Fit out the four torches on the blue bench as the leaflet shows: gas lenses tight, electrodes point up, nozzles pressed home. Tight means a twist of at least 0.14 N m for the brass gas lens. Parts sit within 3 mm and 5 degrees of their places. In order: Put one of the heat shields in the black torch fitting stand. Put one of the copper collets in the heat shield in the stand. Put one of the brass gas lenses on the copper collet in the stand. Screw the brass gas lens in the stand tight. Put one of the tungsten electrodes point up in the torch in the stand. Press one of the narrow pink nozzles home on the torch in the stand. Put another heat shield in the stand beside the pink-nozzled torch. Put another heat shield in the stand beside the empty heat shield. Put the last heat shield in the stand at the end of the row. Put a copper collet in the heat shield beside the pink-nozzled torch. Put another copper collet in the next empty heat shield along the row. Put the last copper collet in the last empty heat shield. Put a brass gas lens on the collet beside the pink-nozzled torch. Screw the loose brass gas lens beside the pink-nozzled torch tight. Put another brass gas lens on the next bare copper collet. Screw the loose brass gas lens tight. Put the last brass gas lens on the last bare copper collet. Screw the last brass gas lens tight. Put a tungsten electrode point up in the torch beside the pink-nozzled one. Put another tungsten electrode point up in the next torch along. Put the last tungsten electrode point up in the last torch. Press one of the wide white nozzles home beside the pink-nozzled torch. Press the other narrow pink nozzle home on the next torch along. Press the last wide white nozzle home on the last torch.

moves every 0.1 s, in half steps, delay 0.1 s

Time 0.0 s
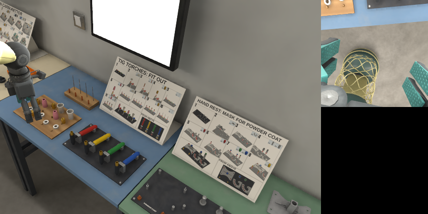C540 R396681443500600500555500416112e332571355

hold
B504500505
B514500518
B527501534
R505506509 B538502549
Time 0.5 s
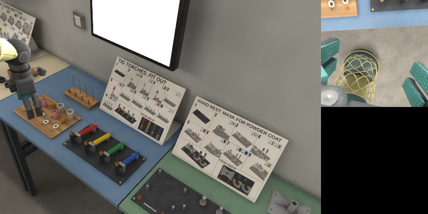C540 R396680449500600501558500419112e334571358

R502504509 B546502558
B551503563
B553503566
B550503561
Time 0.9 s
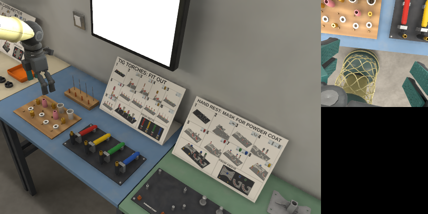C540 R394680487500600500572500431112e349571383

B543502553
B532501539
B520501524
hold
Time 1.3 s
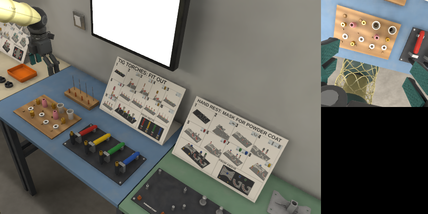C540 R388681515500600500581500442112e359571409

R500498494
hold
hold
hold
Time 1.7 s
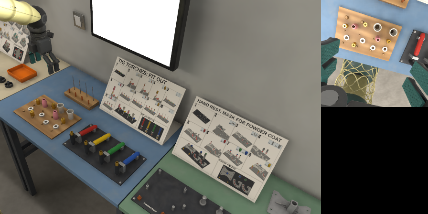C540 R388681516500600500581500442112e360571411

hold
hold
hold
hold
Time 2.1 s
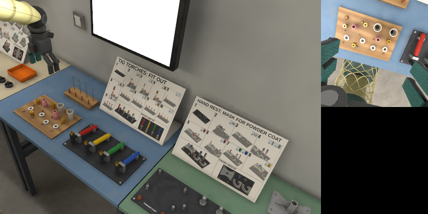C540 R388681516500600500581500442112e360571411

R502512495500500500494
R505524485500500500481
R507538478
R508548471500500500483
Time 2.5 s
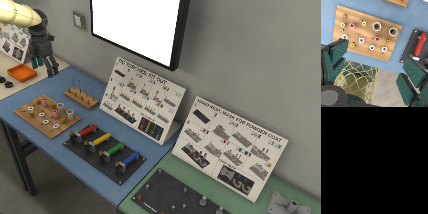C540 R388685514500600500581500442093e360571411

R510560466
R512566463500500500477
R513570461
R513570461500500500480
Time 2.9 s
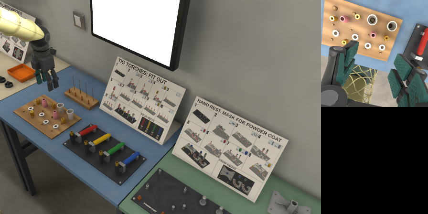C540 R391698506500600500581500442059e363571412

R513570461
R512570463
R509570467
R508572471
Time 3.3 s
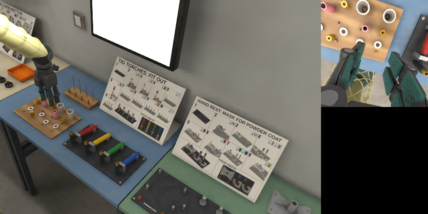C540 R394714498499600500581500442045e368573414

R506570483
R503562492
R500554496
R499544498
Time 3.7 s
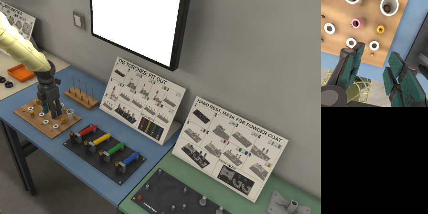C540 R395729495499600500581500442045e372577422

R498534501
R498524501
hold
R499502498
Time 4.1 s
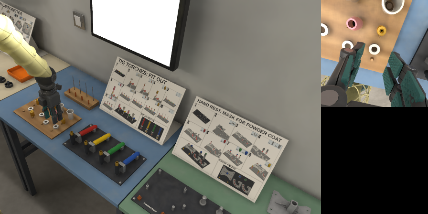C540 R395736495500600500581500442045e373580428

hold
hold
R501508502500500500503
R499516503500500500496
